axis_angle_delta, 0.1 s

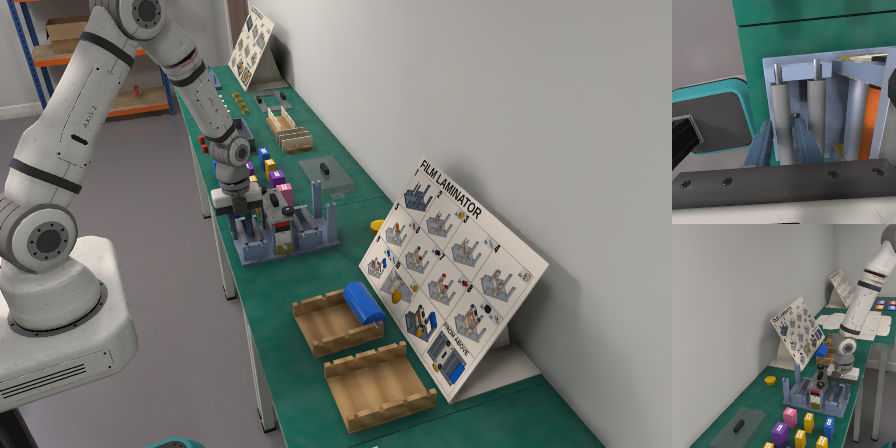R 454 214 50, 0 0 -100, 99 -10 0, 25. Base. Camera 205 -889 789, 35 76 -55, 90 -43 -3

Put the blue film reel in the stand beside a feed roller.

position: 0.0 0.0 0.9; rotation: 0.06 0.11 0.99 0.2
